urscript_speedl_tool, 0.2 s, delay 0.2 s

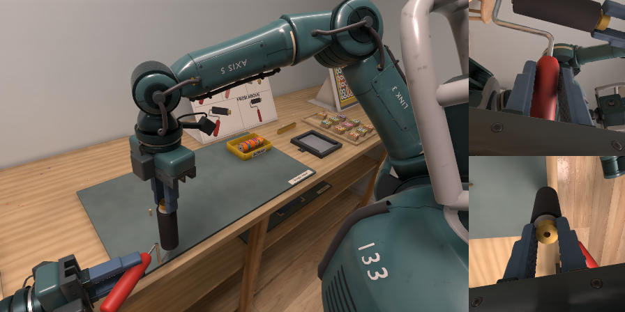R -101 330 347, 0 100 -1, 77 0 -64, 22. L -137 396 259, 85 -2 52, -3 -100 1, 24. Base. Camera 1301, 4 54 84, 100 -7 0

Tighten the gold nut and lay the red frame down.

speedl(in_tool([0.002, 0.002, 0.000, -0.01, 0.00, 0.01]), a=5) # right
rq_move(163) # right
speedl(in_tool([0.000, 0.000, 0.000, 0.00, 0.00, 0.00]), a=5) # left
rq_move(235) # left
set_base([0.000, 0.000, 0.00])
